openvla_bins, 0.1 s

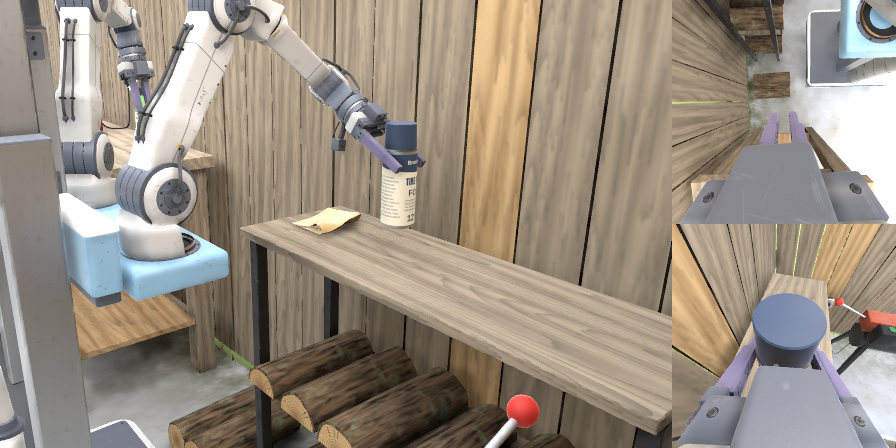R 135 -115 1137, 61 69 -38, -68 21 -70, 65. L -498 -284 1574, 19 98 9, -72 20 -66, 15. Camera 421, 1 -95 -30

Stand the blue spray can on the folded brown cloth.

117 123 144 128 128 128 176 128 128 128 128 128 128 48
